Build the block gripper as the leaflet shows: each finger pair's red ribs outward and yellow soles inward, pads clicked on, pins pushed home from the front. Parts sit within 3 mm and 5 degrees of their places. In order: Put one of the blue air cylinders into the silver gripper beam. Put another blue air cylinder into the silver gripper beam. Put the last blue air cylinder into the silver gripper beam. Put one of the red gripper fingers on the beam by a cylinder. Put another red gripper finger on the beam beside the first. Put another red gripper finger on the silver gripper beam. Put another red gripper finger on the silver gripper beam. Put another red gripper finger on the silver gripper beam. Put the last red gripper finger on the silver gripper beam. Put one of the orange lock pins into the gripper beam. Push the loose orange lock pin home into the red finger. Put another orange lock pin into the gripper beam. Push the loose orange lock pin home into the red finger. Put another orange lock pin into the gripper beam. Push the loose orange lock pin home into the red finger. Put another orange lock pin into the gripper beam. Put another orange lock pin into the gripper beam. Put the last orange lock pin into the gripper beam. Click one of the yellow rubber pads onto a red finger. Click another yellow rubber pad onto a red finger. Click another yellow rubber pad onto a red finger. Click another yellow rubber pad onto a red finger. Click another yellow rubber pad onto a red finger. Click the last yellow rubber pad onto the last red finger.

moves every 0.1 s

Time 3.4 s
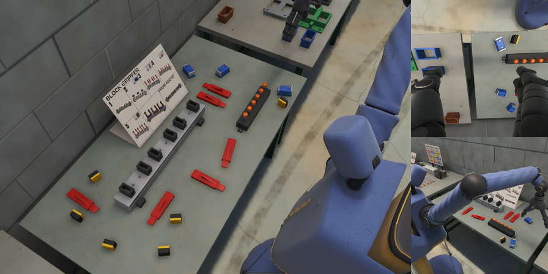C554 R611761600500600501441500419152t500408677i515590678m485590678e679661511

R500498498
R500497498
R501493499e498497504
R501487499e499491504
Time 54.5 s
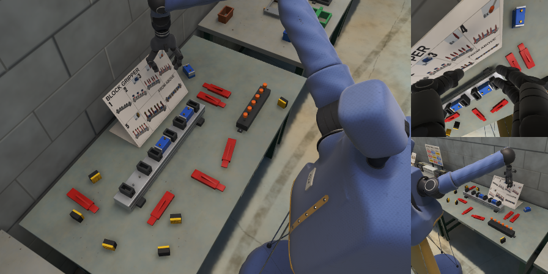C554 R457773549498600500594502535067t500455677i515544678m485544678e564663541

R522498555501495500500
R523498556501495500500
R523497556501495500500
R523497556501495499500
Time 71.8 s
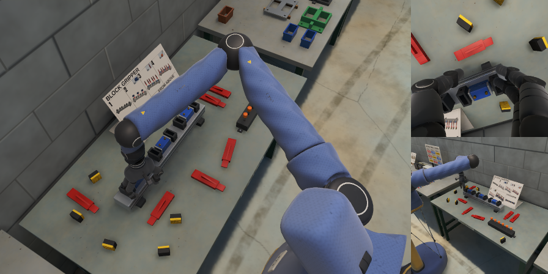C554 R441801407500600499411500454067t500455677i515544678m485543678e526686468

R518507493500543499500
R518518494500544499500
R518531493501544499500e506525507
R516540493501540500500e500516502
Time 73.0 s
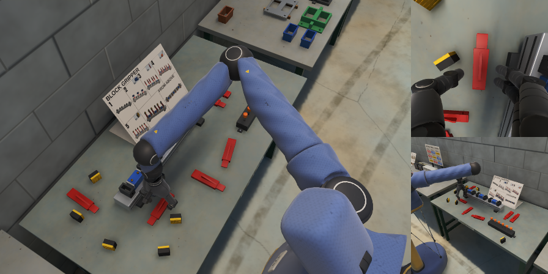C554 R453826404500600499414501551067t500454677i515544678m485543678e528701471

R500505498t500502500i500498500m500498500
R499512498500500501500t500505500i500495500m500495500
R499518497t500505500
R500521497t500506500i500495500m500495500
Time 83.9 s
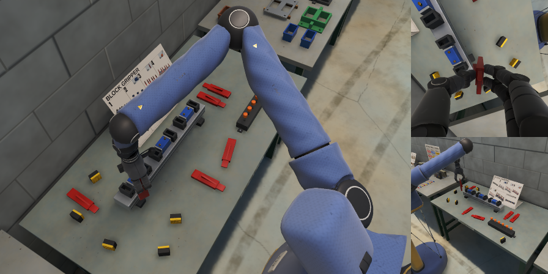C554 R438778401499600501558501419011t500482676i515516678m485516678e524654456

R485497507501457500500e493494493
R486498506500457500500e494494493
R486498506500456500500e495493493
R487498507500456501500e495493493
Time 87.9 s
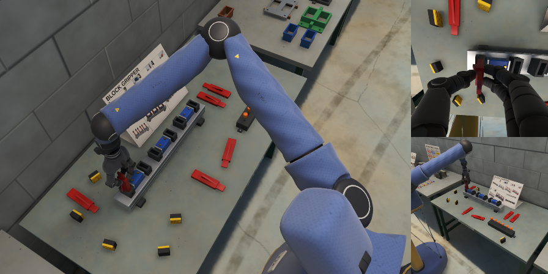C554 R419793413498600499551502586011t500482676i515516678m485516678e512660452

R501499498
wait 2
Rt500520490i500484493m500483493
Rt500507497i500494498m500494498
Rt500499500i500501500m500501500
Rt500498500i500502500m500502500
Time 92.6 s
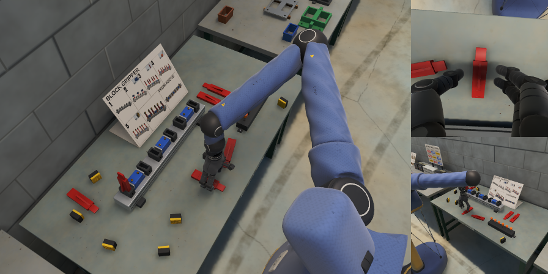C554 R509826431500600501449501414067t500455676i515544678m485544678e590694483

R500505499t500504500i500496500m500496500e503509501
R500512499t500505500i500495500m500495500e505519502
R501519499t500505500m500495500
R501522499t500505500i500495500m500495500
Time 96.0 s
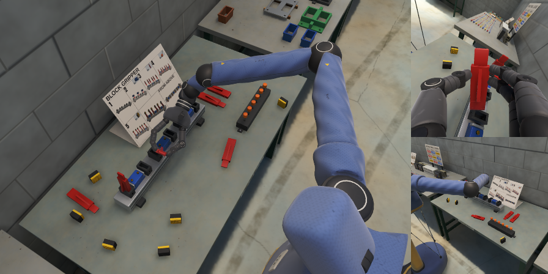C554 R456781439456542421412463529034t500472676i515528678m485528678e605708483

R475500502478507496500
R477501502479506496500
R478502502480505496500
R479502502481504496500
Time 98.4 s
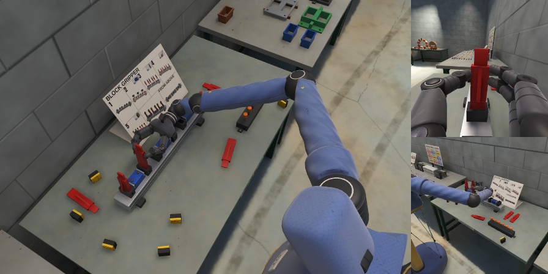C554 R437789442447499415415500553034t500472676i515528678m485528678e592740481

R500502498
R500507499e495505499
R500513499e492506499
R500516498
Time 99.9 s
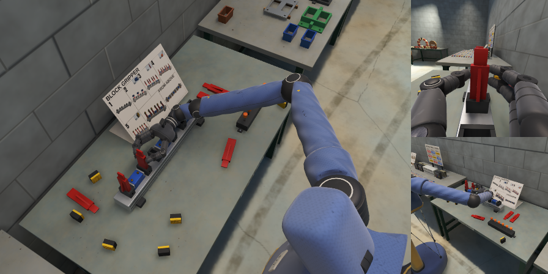C554 R437798442447499415415499553038t500470677i515530678m485530678e589743480

R501498498t500497500i500504500m500504500
R501498498t500493500i500507500m500507500
Rt500493500
hold
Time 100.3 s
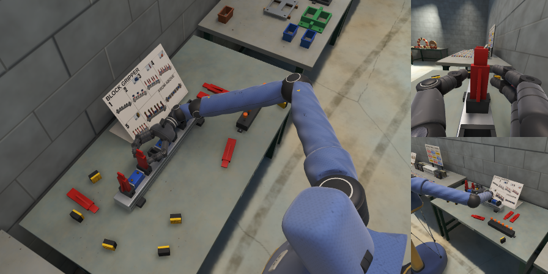C554 R437798442447499415415499553051t500463677i515536678m485536678e589743480

hold
hold
R502492501t500496500i500504500m500504500
R504483505502500501500t500493500i500507500m500507500
R511473517507500502500e513481504
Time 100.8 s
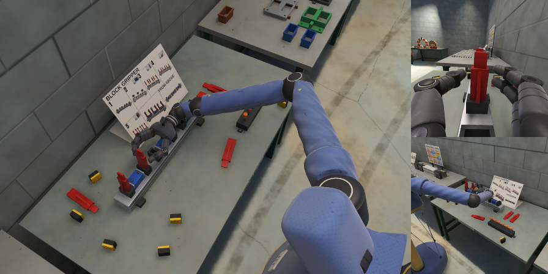C554 R438795443447500415415498553059t500459677i515540678m485540678e590741481

R518465531513499503500e518472505
R524469542518498504500e516466505
R527477548522497505500e509462505
R527489550524496505500e500465504
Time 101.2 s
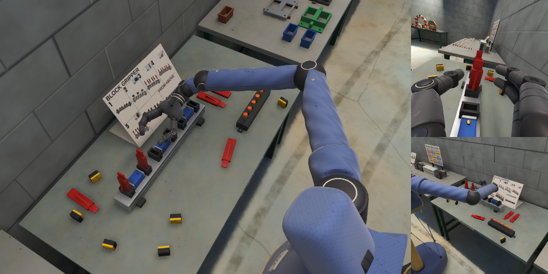C554 R448784460448518417415480549066t500455677i515544678m485544678e599727483

R526498548524495505500e491468505
R525503547524494504500e484470504
R525504547524492504500e477472502
R525505544523491503500e473475502
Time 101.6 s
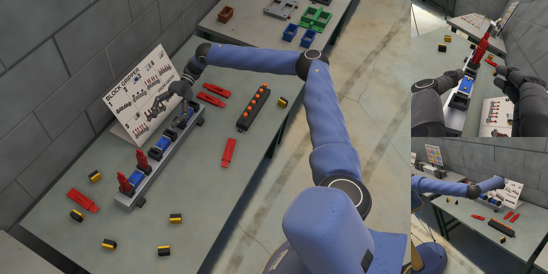C554 R459786482451542423415459532066t500455677i515544678m485544678e597716484

R525504544523491502500e474471501
R525504544523490502500
R525505544523488502500
R525505545523488501500
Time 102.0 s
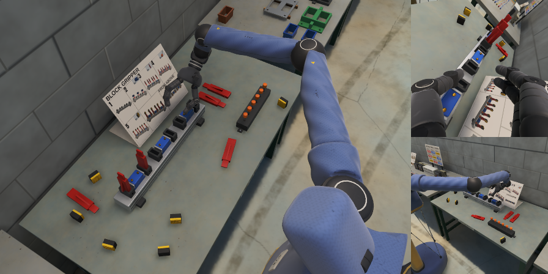C554 R471789503459563434414449505066t500455677i515544678m485544678e590704484

R525505546522487500500
R525505547522486499500
R524505546522486499500
R526505546522486498500e475480496
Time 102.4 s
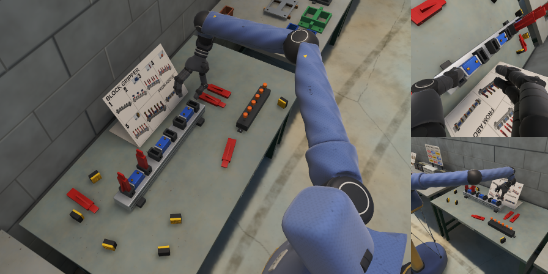C554 R483793524469581450417451472066t500455677i515544678m485544678e582694483

R526505546521485497500e474483496
R525505546520484497500e473489496
R525507546520484496500e476495497
R525512546520484495500e478501498
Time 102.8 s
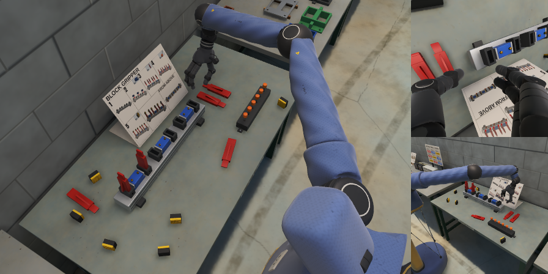C554 R495797545482593469426466442066t500455677i515544678m485544678e575688482

R525519546519484494500e478511499
R525531546518484494500
R525540545517484493500
R520542538515486494500e480532500
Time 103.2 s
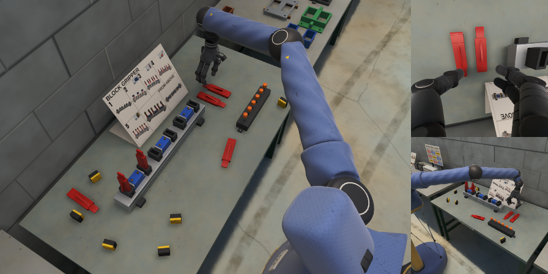C554 R506810566495599490441489420066t500455677i515544678m485544678e568693482

R514540527512489495500e485540501
R509530514508494497500e488536500
R504518504e491527500
R501508499e492518500
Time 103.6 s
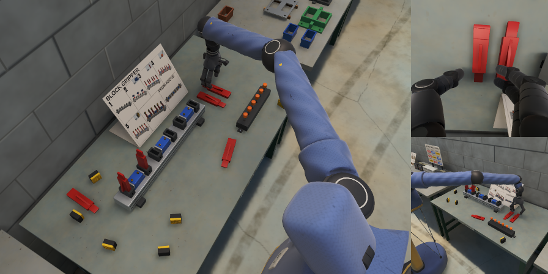C554 R510824575500600500449500414066t500455677i515544678m485544678e565705483

Re492512498
hold
hold
hold
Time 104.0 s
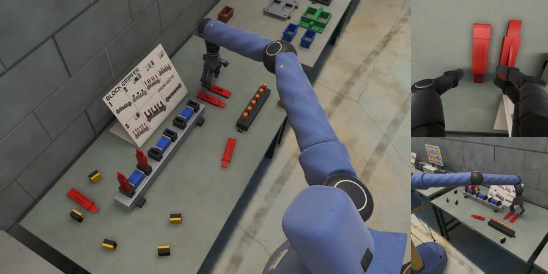C554 R510825575500600501449501414066t500455677i515544678m485544678e566706483

hold
hold
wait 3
R502497497
hold
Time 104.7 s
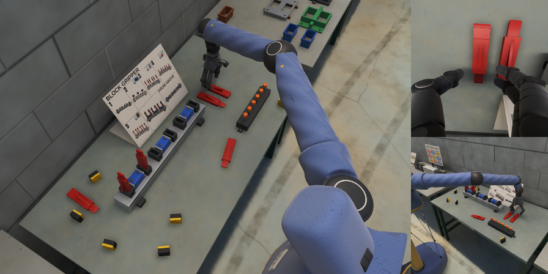C554 R510825574500600501449501414066t500455677i515544678m485544678e567706483

hold
hold
R502505498t500505500i500495500m500495500
R503512498
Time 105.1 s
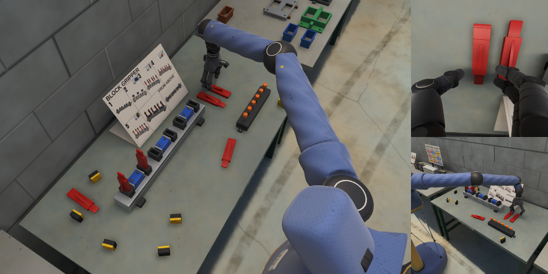C554 R511827574500600501449501414062t500457677i515542678m485542678e567706483

R503518498t500505500i500495500m500495500
R502520498t500505500i500495500m500495500
R501518497500500499500t500505500i500495500m500495500e482525495
R500510498t500505500i500495500m500495500e483523495
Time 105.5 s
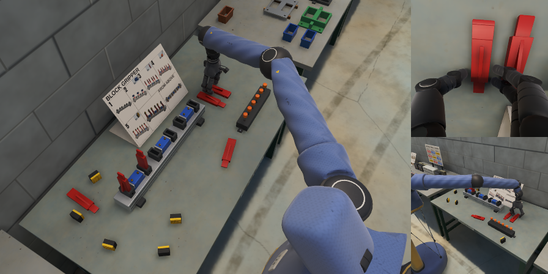C554 R511836574501600500449501414051t500463677i515536678m485536678e564713482

R501504498t500505500i500495500m500495500e487516496
Rt500505500i500495500m500495500e489509497
Rt500505500i500495500m500495500
Rt500505500i500495500m500495500
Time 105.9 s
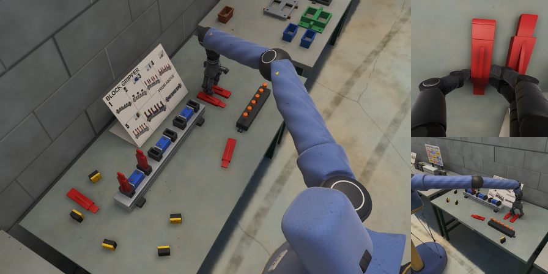C554 R511837575501600501449501414039t500469677i515531678m485531678e564714482

Rt500505500i500495500m500495500
Rt500501500i500499500m500499500
Rt500511496i500491497m500492497
Rt500521492i500483495m500484495
R501497498t500529488i500477492m500477492
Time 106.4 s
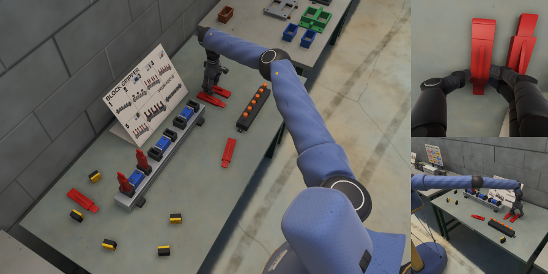C554 R511837575501600501449501414034t500472676i515529678m485529678e564715482

R501489497m500478493
R501480496i500477492
R500467492498498501500m500478493
R498456484496495502500
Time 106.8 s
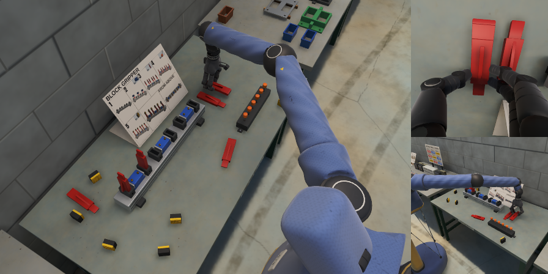C554 R511827573500600499451499413034t500472676i515529678m485528678e567710483

R494451469492491505500
R491451455488487508500
R489452448486484510500
R487452445486483511500e514484500
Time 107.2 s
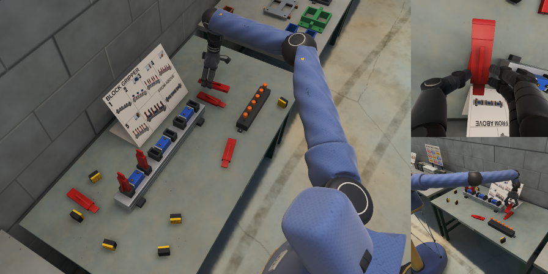C554 R505806553489598483472480406034t500472676i515528678m485528678e582698484

R487453443485483512500e513485499
R486456443485483513500e511487498
R486467444486484514500e511493499
R487478445487484515500e511499500
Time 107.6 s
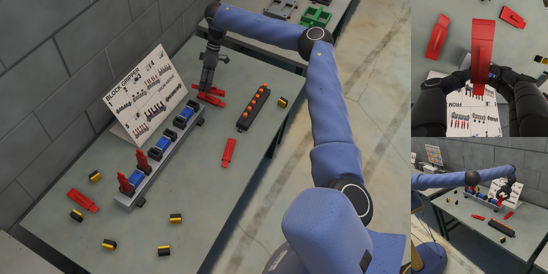C554 R498790529476589462502461408034t500472676i515528678m485528678e594692483

R488490447488485516500e513506500
R489498451489487515500e513516501
R488500450489488516500
R487500447489488518500
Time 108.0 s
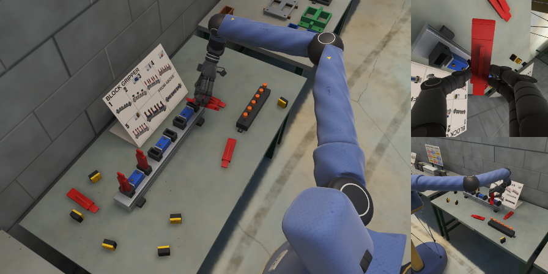C554 R492789507466576444530452417034t500472676i515528678m485528678e604697483

R487500444490488520500
R486500443490488521500
R486500443490489522500
R487500444491490522500
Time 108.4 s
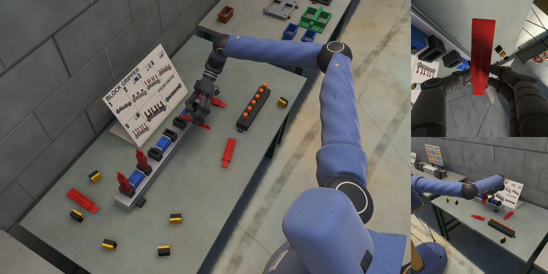C554 R485790482458556428558456432034t500472676i515528678m485528678e614706482

R487500443491492523500e520519496
R486501443491493524500e518520496
R488503445492494523500
R489507449492496522500
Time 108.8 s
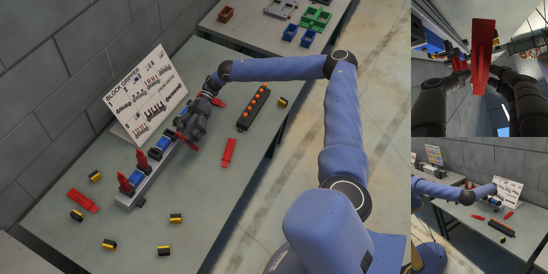C554 R478790458452532418578472443034t500472676i515528678m485528678e621714480

R489511452493497521500
R490520456494498519500
R490525459494499518500
R491530462494500517500
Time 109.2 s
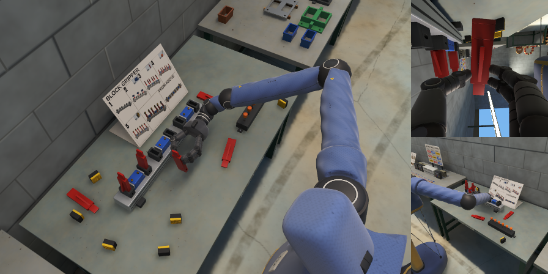C554 R473799439450512414585491448034t500472676i515528678m485528678e619725480

R492536465495500515500
R494535472496500512500e478532499
R497526484
R500515494499501502500
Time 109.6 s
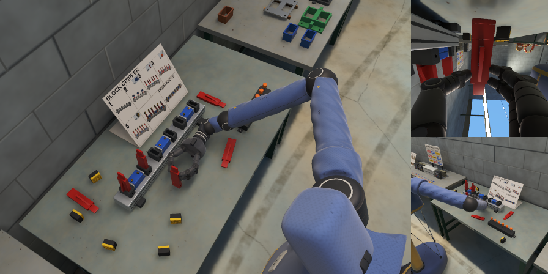C554 R470812431449501414586500449034t500472676i515528678m485528678e611736480

hold
hold
hold
R500499499
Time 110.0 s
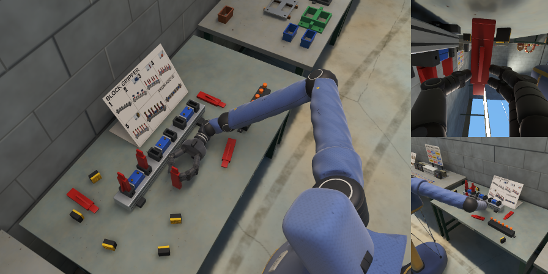C554 R471813430449501414586501449034t500472676i515528678m485528678e611737480

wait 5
R500498499
hold
R500498499
hold
hold
R500500499
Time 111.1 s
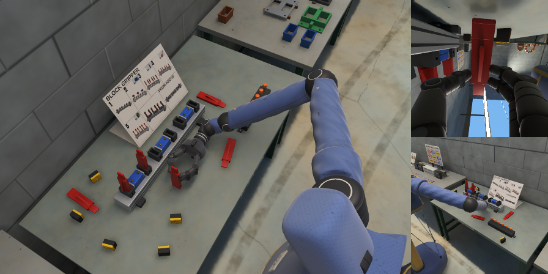C554 R470813431449501414586501449034t500472676i515528678m485528678e611737480

R500503499
R500505498
R500505498
R500504499
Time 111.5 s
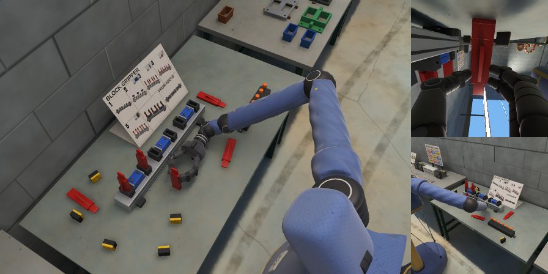C554 R470816431449501414586501449034t500472676i515528678m485528678e609739480

R501503499
R501501498
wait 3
Rt500514496i500488497m500489497
R500498499t500499500i500499500m500499500
